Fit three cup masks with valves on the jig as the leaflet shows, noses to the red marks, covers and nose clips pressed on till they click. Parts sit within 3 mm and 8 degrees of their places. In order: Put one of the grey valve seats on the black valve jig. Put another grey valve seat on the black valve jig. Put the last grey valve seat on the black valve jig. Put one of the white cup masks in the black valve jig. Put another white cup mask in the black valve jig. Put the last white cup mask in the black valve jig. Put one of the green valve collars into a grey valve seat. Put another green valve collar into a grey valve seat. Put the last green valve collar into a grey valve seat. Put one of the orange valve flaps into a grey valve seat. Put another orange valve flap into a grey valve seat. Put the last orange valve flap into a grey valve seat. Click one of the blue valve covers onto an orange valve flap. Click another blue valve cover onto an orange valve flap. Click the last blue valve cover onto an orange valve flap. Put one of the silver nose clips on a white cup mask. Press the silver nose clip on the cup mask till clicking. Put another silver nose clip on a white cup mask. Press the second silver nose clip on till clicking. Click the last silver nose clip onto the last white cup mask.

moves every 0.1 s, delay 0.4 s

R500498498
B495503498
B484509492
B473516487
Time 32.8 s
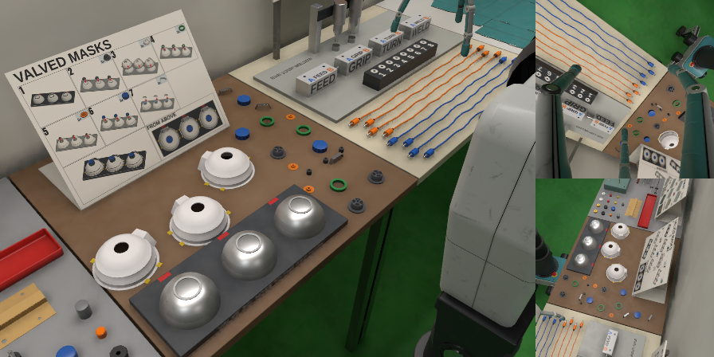C542 R594617500500600500432500426175t500404700i583548700m417548700e664557441

B468519485
B473516487
B486508493
hold
R501504506
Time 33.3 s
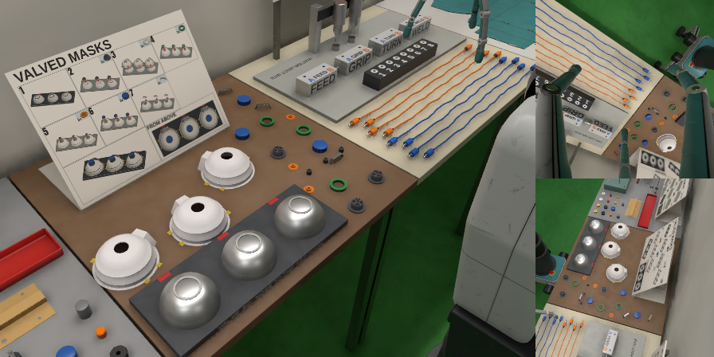C542 R602617492500600499431500428175t500404700i583548700m417548700e668557433

hold
hold
hold
hold
hold
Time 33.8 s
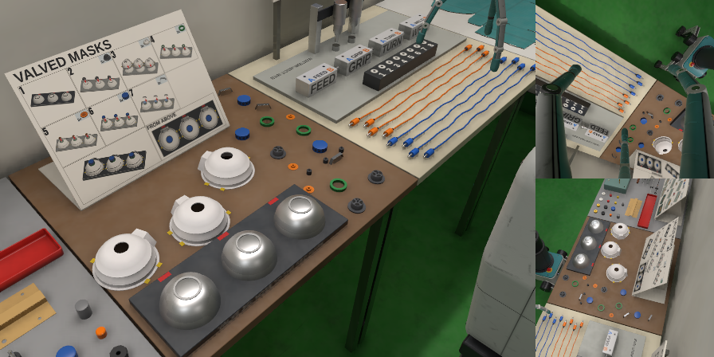C542 R605617485500600500429500429175t500404700i583548700m417548700e673557423

hold
hold
hold
R495505494t500503500i498499500m502499500
R488512489t500508500i493496500m507496500
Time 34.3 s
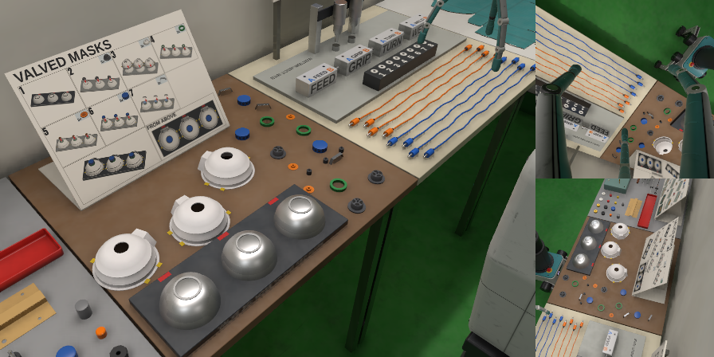C542 R606617485500600500429500429175t500404700i583548700m417548700e673557423

R478524481t500512500i490494500m510494500
R469532475t500511500i490495500m510495500
R463540470t500511500i490495500m510495500
R460543468t500511500i491495500m509495500
R459545467t500511500i491494500m509494500
R458545466t500511500i491494500m509494500
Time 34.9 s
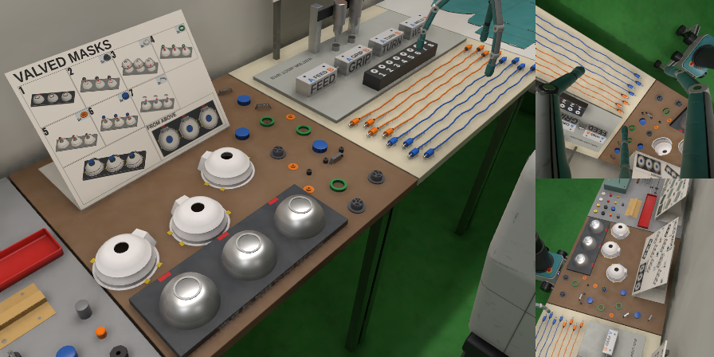C542 R602620482500600500429500429162t500413700i576543700m424543700e672557423

R458545466t500511500i491494500m509494500
R458545466t500511500i490495500m510495500
R458545467t500511500i490495500m510495500
R459545467t500511500i490495500m510495500
R460544468t500511500i490494500m510494500
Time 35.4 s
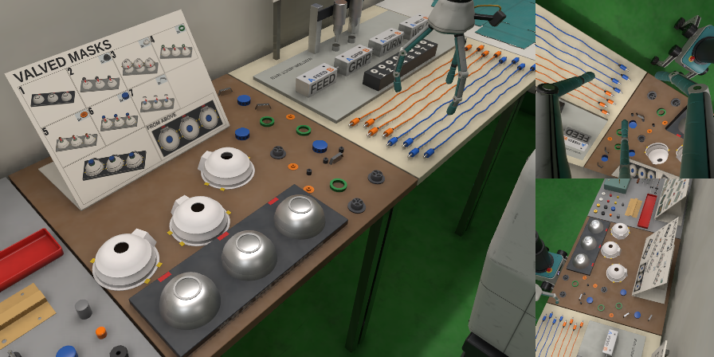C542 R586639469501600500429500429125t500432700i560534700m440534700e668561428

R464543470t500512500i490494500m510494500
R472537477t500512500i490494500m510494500
R482529484t500512500i490494500m510494500e485514507
R491516492t500505500i490494500m511494500e493506503
R496507495t500506500i495497500m505497500
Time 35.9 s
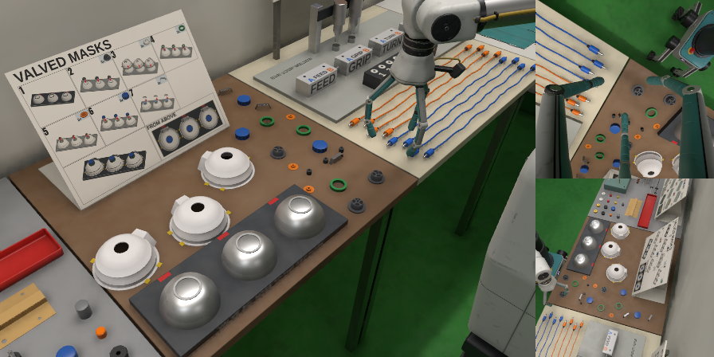C542 R569659456501600500429500429088t500451700i544526700m456526700e657572437

Ri495497500m504497500
Rt500510498i490494497m510494497
Rt500501500i498499500m502499500
hold
Ri504502501
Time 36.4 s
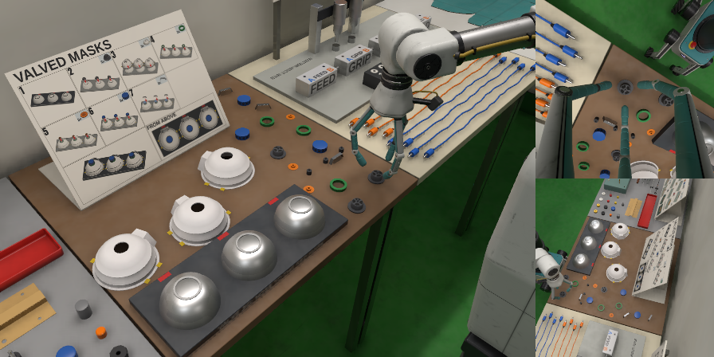C542 R561670450500600500429500429054t500466700i529517700m471517700e650579440

hold
R500497498
hold
hold
hold
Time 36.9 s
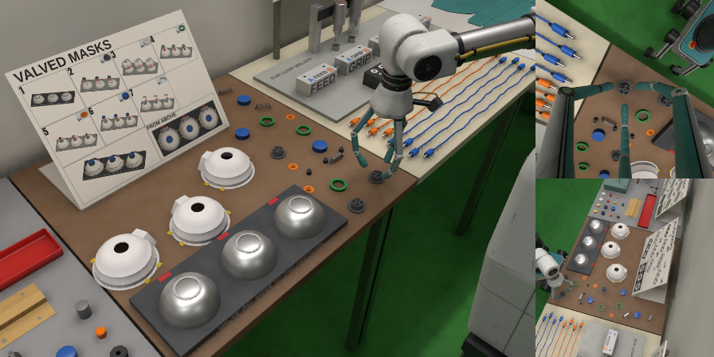C542 R561670449500600500429500429048t500470700i526515700m474515700e650579440

hold
R500507499501500500500t500506500i496498500m505497500
R500515500
R500519500t500506500i496498500m505497500
R500516500t500506500i496498500m505497500
R500509499t500506500i496498500m505497500
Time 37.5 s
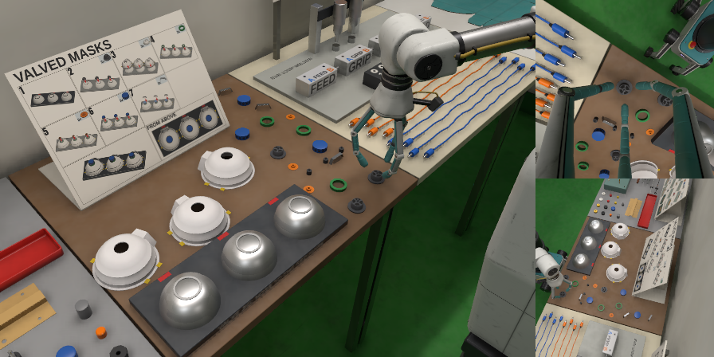C542 R561670449500600500429500429048t500470700i526515699m474515700e650579440

Rt500506500i496498500m505497500
Rt500506500i496498500m505497500
Rt500506500i496497500m505497500
Rt500501500i496497500m501499500
Rt500504498i495497498m506497497
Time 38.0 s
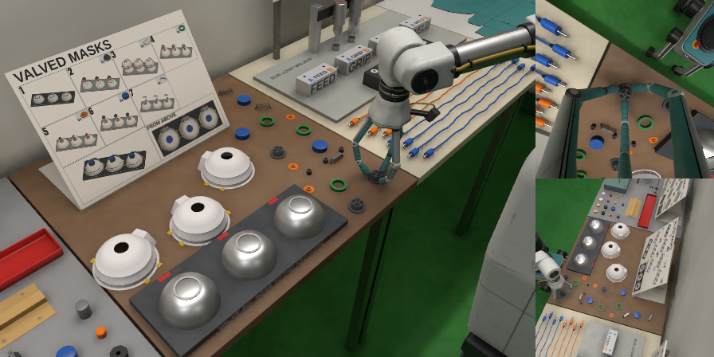C542 R561676450500600500429500429028t500481700i519511699m483510700e649581440

R500494499t500509496i491494496m511494495
R498490498t500513496i487492495m515491494
R490486492500499500500t500511496i486492495
R480485483500497500500
R468483474500493500500
